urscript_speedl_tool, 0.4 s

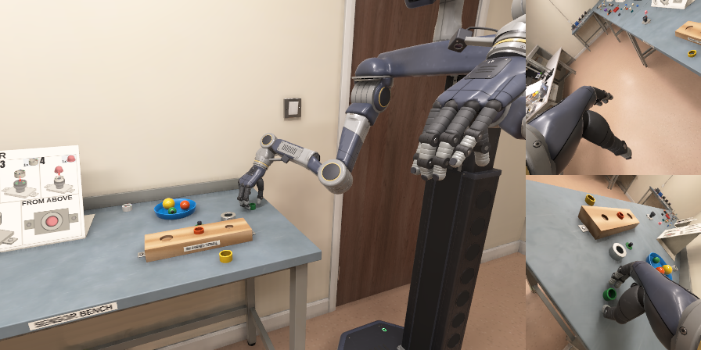R -45 418 1022, 0 100 0, -73 0 -69, 43, tips 15 18 124, 23 75 125, 6 76 125, -10 40 66, -21 39 60. L 261 105 395, 0 100 0, 93 0 36, 96, tips 15 12 123, 21 -106 124, 4 -106 125, -13 -107 122, -28 -104 102. Base. Camera 439, -1 29 96, 100 2 0

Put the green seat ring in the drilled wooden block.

speedl(in_tool([0.000, 0.000, 0.000, 0.00, 0.00, 0.00]), a=5) # right
rq_move(174) # right
set_thumb([0.001, 0.015, 0.000]) # right
set_index([0.000, -0.019, 0.000]) # right
set_middle([0.000, -0.019, 0.000]) # right
set_ring([0.000, 0.000, 0.000]) # right
set_little([0.000, 0.000, 0.000]) # right
speedl(in_tool([0.000, 0.000, 0.000, 0.00, 0.00, 0.00]), a=5) # left
rq_move(0) # left
set_thumb([0.000, 0.000, 0.000]) # left
set_index([0.000, 0.000, 0.000]) # left
set_middle([0.000, 0.000, 0.000]) # left
set_ring([0.000, 0.000, 0.000]) # left
set_little([0.000, 0.000, 0.000]) # left
set_base([0.000, 0.000, 0.000])
